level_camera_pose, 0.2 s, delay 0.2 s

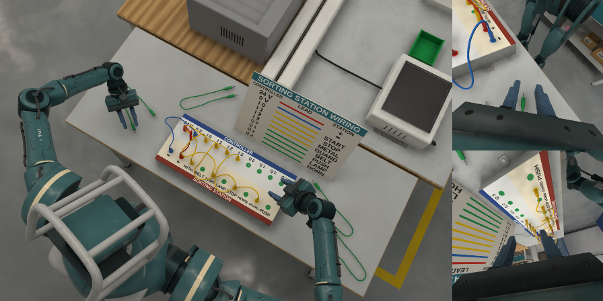R 178 1289 257, -46 76 45, -71 0 -71, 49. L -344 1422 524, 19 73 -66, -96 1 -27, 31. Base. Camera 1511, 1 96 28, 100 -1 0
R544822314454576545429500429049 L414856381519573434404501473031 B500500500

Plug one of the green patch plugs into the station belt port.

L412862387529566430408500462031
